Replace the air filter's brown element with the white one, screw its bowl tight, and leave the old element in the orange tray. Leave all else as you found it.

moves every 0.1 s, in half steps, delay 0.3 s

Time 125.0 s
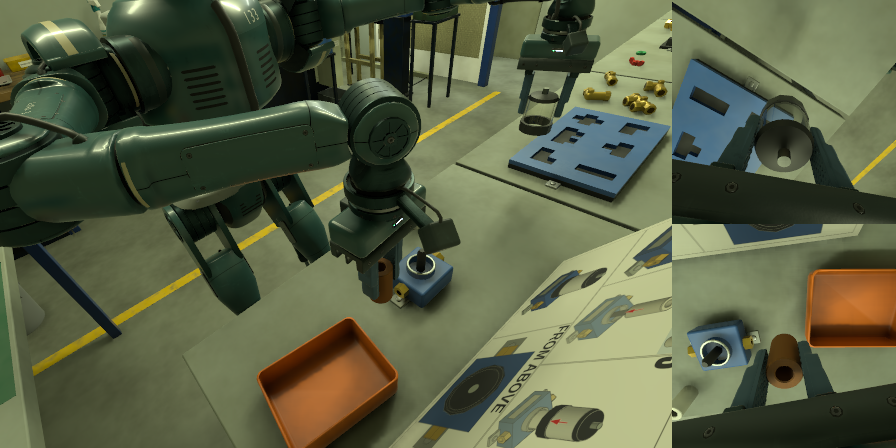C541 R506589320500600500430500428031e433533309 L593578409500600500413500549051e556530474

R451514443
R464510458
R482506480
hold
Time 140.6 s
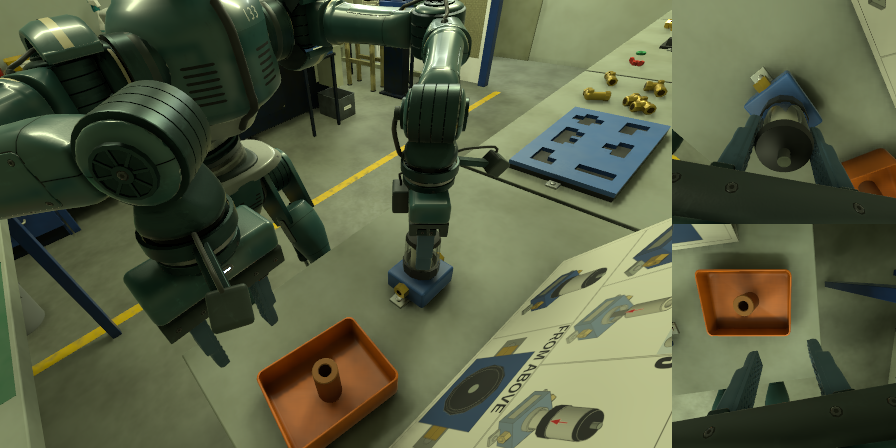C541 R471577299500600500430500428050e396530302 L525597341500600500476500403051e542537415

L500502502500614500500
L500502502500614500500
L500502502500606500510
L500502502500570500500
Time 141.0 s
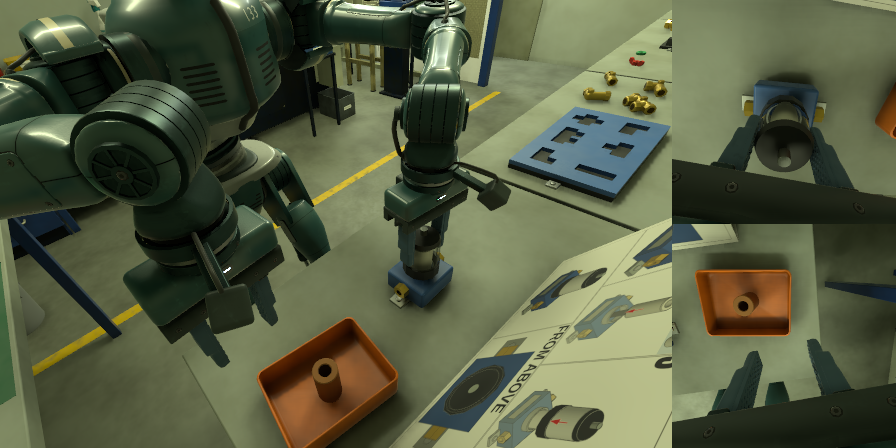C541 R471577299500600500430500428050e395530302 L525598341500600500411500454051e542537415

hold
L500502502502504500500
hold
hold
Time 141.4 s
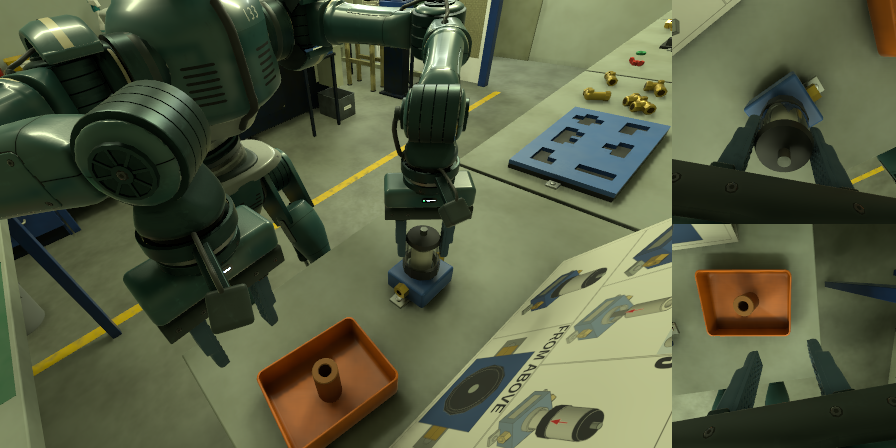C541 R471577299500600500430500428050e395530302 L525598341500600500401500513051e542537415

L500498498498492500500
L500498498498454500500
L500498498500414500500
L500500500500394500500
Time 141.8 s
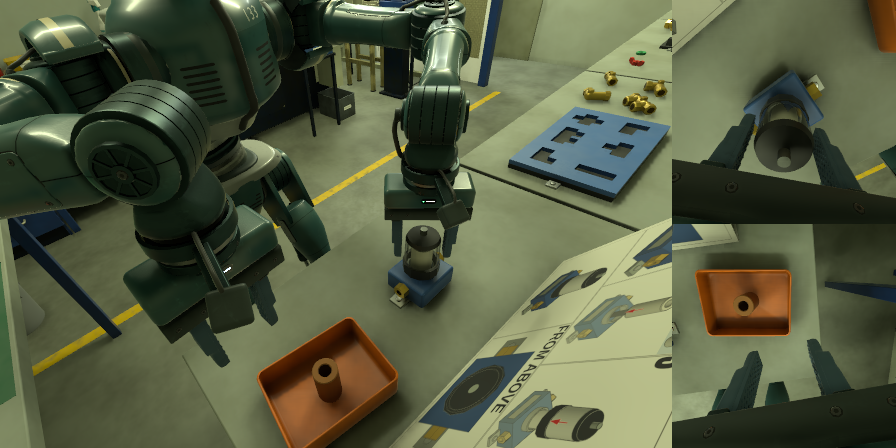C541 R471577299500600500431500428050e396530302 L525598342500600500401500513061e542537415

L500500500500390500500
L500500500500388500500
L500500500500388500500
L500502500500388500500
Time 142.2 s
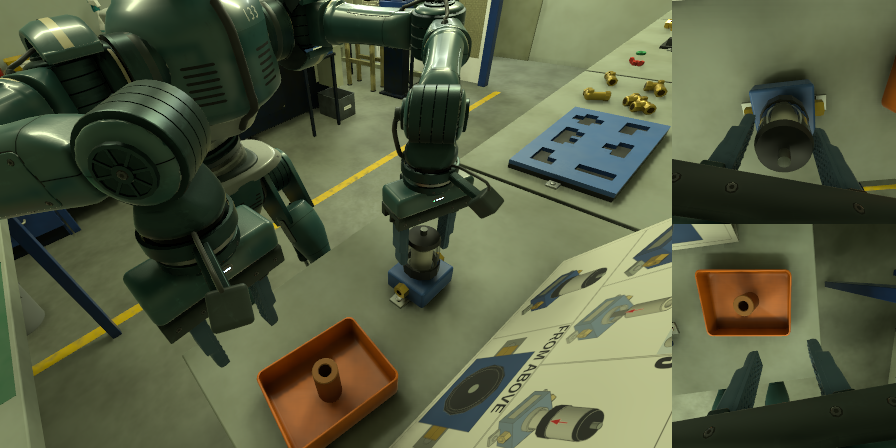C541 R471577299500600500431500428050e396530302 L525598341500600500412500453061e542537415

L500500500500388500500
L500500500500388500500
L500500500500390500500
L500500500500390500500e502494502
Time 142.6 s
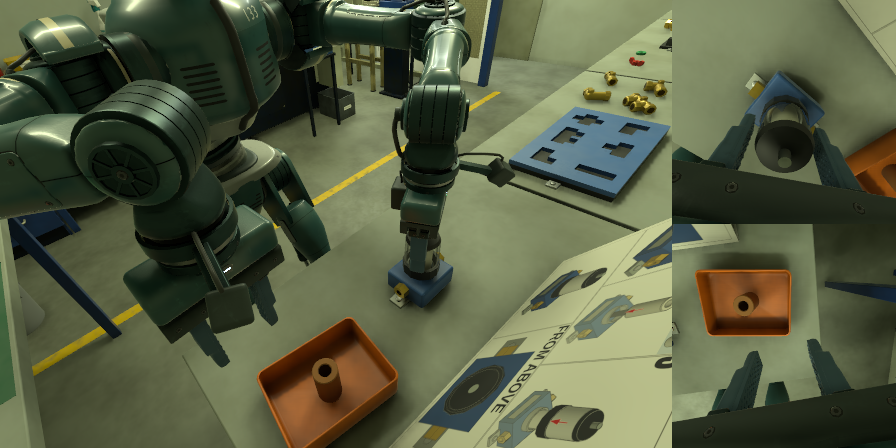C541 R471577299500600500431500428050e396530302 L525598341500600500473500404061e542538415

L500500500500388500500
L500500500500388500500
L500498500500388500500
L500500500500388500500
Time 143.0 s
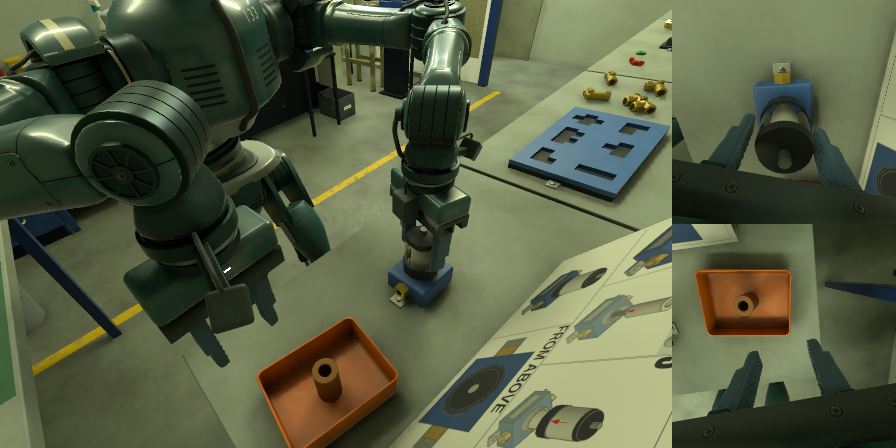C541 R471578299500600500430500428050e396530302 L525598341500600500551500414061e542537415

L500500500502390500500
L500500500502390500500
L500500500500390500500
L500500500500388498500
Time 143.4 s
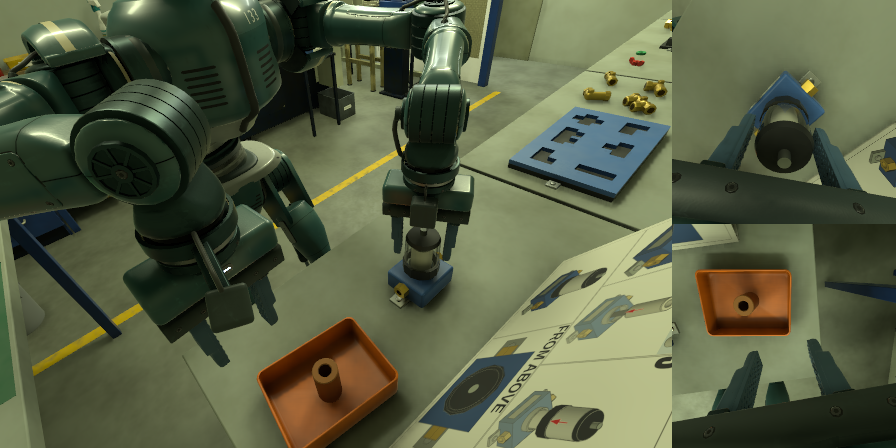C541 R471577299500600500431500428050e396531302 L525598341500600500598500478061e542537415

L500500500500388498500
L500500500500388500500
L500500500500396500500
L500500500500434500500
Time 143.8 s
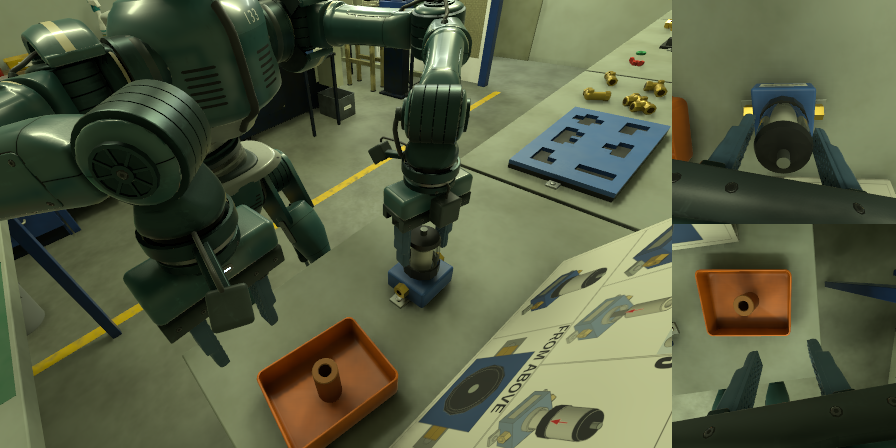C541 R471577299500600500431500428050e396531302 L525598341500600500583500555061e542537415

hold
hold
L500500500500500500460
L500500500500500500460
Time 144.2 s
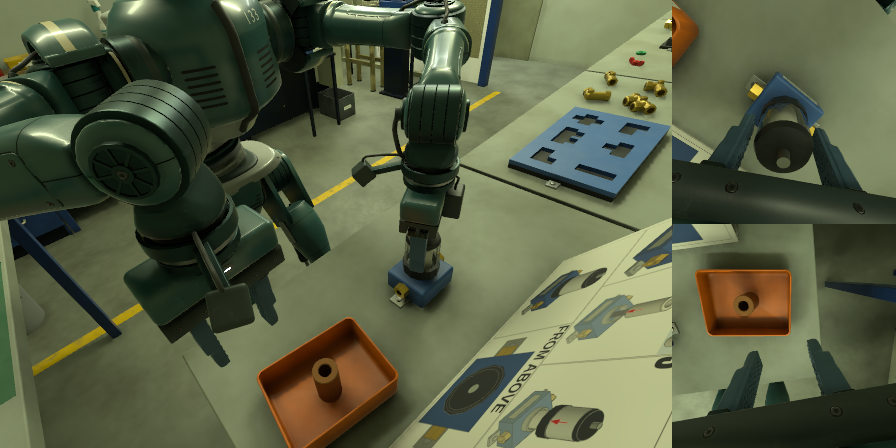C541 R471577299500600500431500428050e396531302 L525598341500600500538500593061e542537415

L500500500500500500460
L500500500500500500490
L500500500500508500490
L500500500500546500490
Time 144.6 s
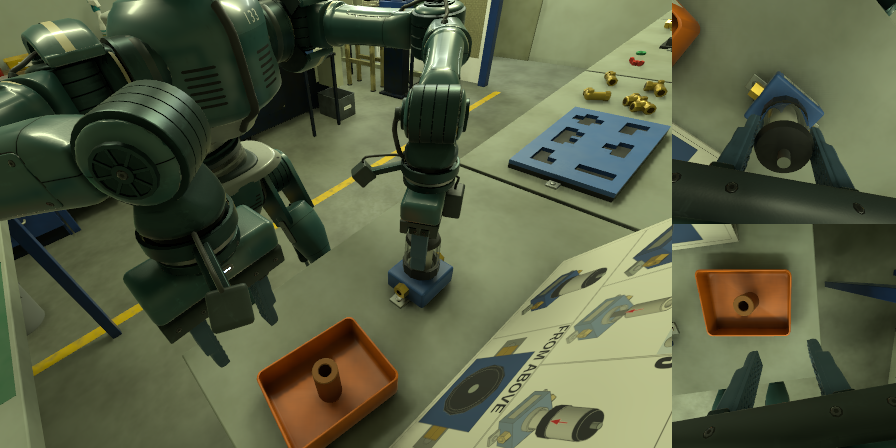C541 R471577299500600500431500428050e396531302 L525598341500600500537500593051e542537415

L500500500500586500500
L500500500500606500500
L500500500500610500500
L500500500500610500500
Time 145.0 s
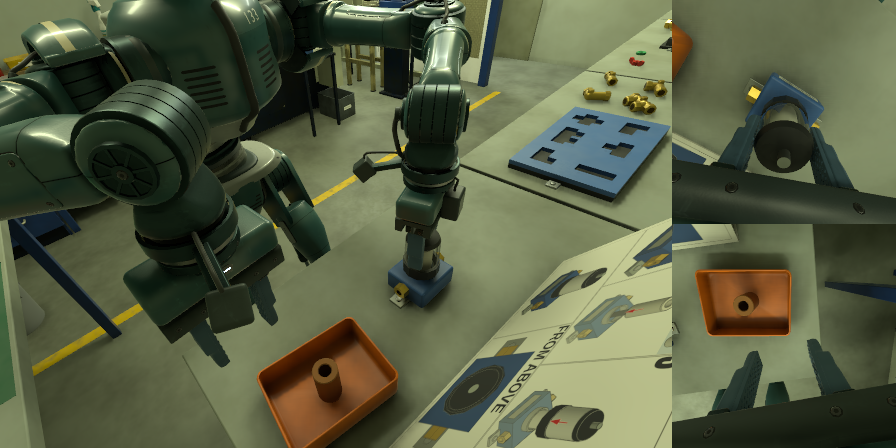C541 R471577299500600500431500428050e396531302 L525598341500600500557500582051e542537415

L500500500500612500500
L500500500500612500500
L500500500500612500500
L500500500500612500500
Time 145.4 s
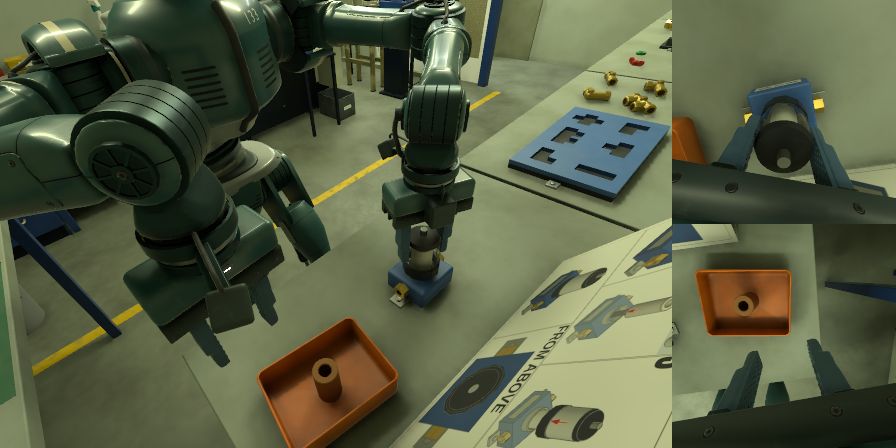C541 R471577299500600500431500428050e396531302 L525598341500600500599500517051e542538415

L500500500500612500500
L500500500500612500500
L500500500500612502500
L500500500500614502500
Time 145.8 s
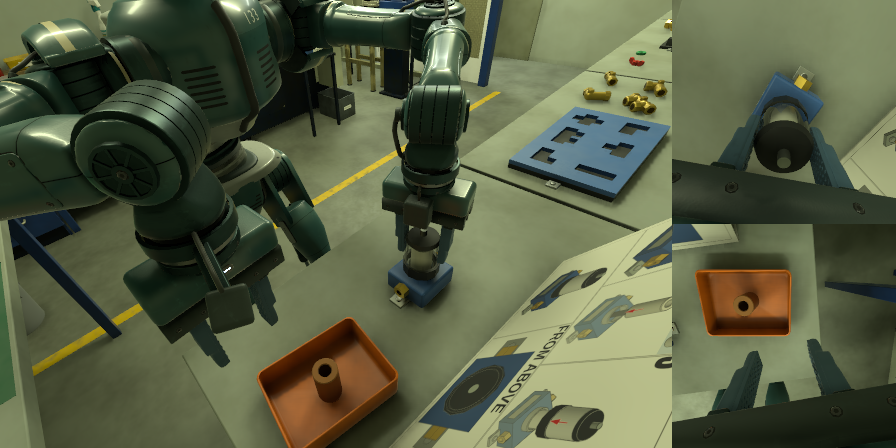C541 R471577299500600500431500428050e396531302 L526598341500600500580500440051e542538415

L500500500500610502500
L500500500500610500500
L500500500500612500500e500492500
L500500500500614500500
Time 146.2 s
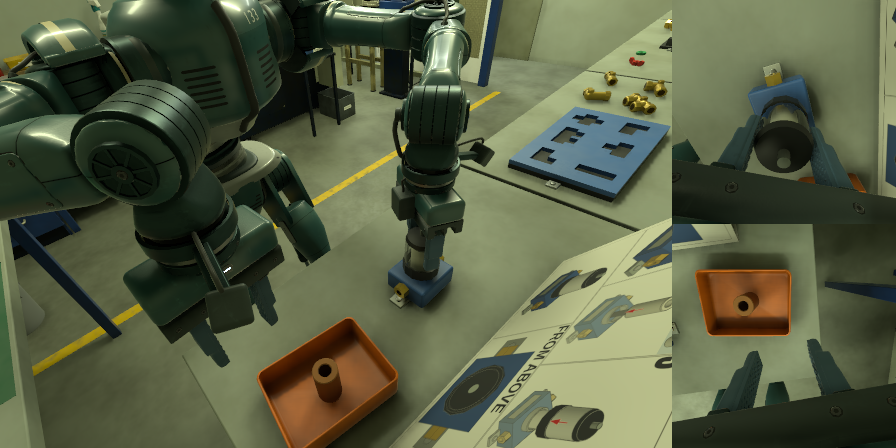C541 R471577299500600500431500428050e396531302 L526598341500600500512500401051e542538415

L500500502500612500500
L500500502500612502500
L500500502500612502500
L500500502500610500500
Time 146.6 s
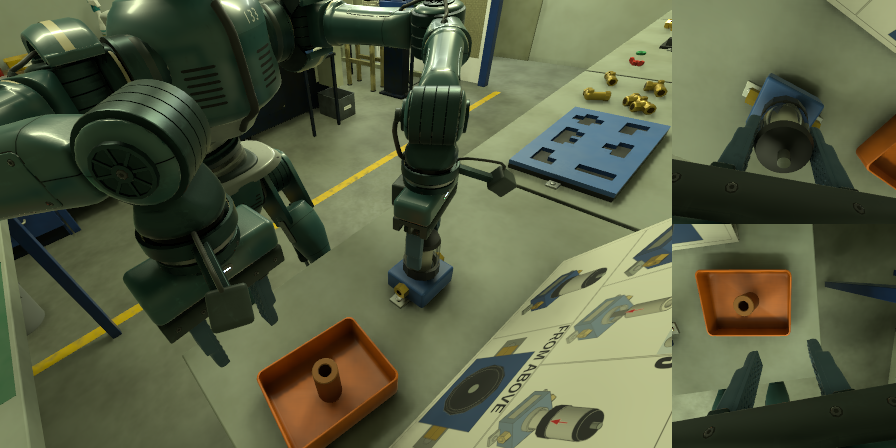C541 R471577299500600500431500428050e396531302 L526598341500600500436500423051e542537414

L500500502500604502500
L500500502500568502500
L500500502500526500500
hold
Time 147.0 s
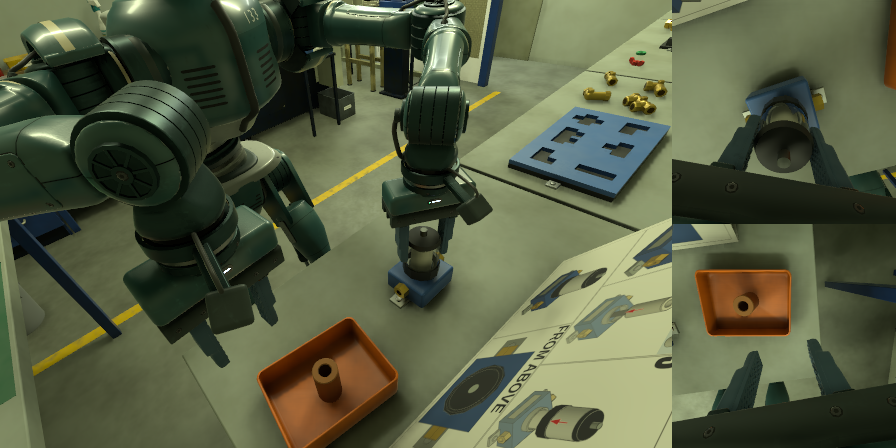C541 R471577299500600500431500428050e396531302 L525598341500600500400500493051e542537414

hold
L500500502500500500510
hold
hold
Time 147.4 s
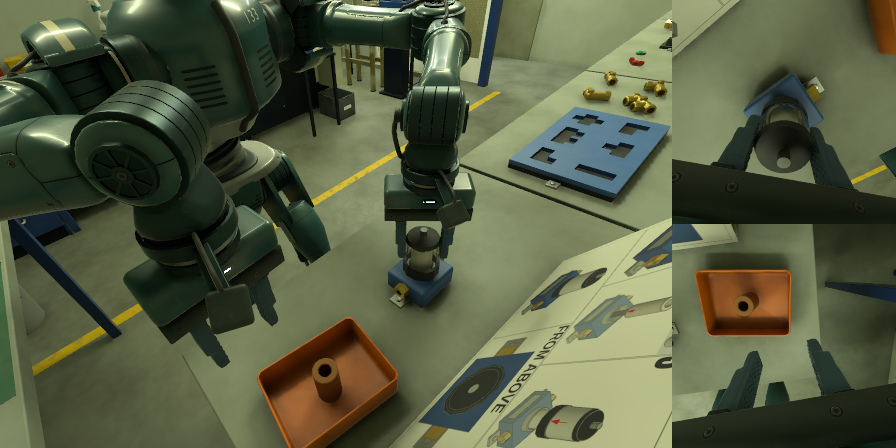C541 R471577299500600500431500428050e396531302 L525598341501600500401501513051e542537415

hold
L500500500500474502500
L500500500500432500500
L500500500502400500500
